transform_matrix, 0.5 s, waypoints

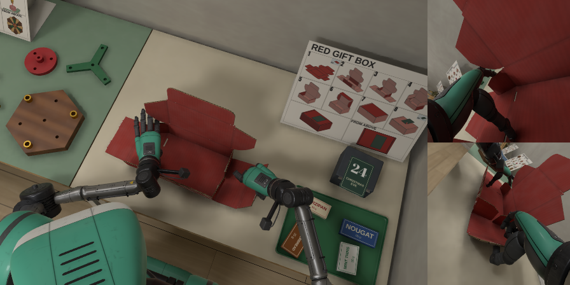R 474 -220 63, 12 11 -99, 31 94 15, 26, tips 16 18 106, 16 75 108, 6 43 74, -10 40 66, -21 39 60. L 525 105 40, 43 19 -88, -80 -38 -47, 96, tips 15 31 113, 22 -116 120, 4 -156 99, -17 -145 98, -39 -123 85. Base. Camera 91 -219 1226, 38 12 -92, 34 -94 2
right matrix: -0.942 0.313 0.119 0.474 0.326 0.939 0.113 -0.220 -0.076 0.145 -0.986 0.063; gripper: 0.026; thumb: 0.016 0.018 0.106; index: 0.016 0.075 0.108; middle: 0.006 0.043 0.074; ring: -0.010 0.040 0.066; little: -0.021 0.039 0.060
left matrix: 0.424 -0.799 0.427 0.525 -0.906 -0.377 0.194 0.105 0.006 -0.469 -0.883 0.040; gripper: 0.096; thumb: 0.015 0.031 0.113; index: 0.022 -0.116 0.120; middle: 0.004 -0.156 0.099; ring: -0.017 -0.145 0.098; little: -0.039 -0.123 0.085
base: 0.000 0.000 0.000

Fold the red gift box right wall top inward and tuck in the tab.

right matrix: -0.942 0.313 0.117 0.476 0.326 0.939 0.112 -0.219 -0.075 0.144 -0.987 0.062; gripper: 0.024; thumb: 0.016 0.017 0.106; index: 0.018 0.068 0.108; middle: 0.006 0.044 0.074; little: -0.021 0.039 0.059
left matrix: 0.428 -0.782 0.453 0.527 -0.904 -0.367 0.221 0.108 -0.007 -0.503 -0.864 0.025; thumb: 0.019 0.027 0.116; index: 0.022 -0.112 0.122; middle: 0.004 -0.158 0.097; little: -0.038 -0.123 0.085
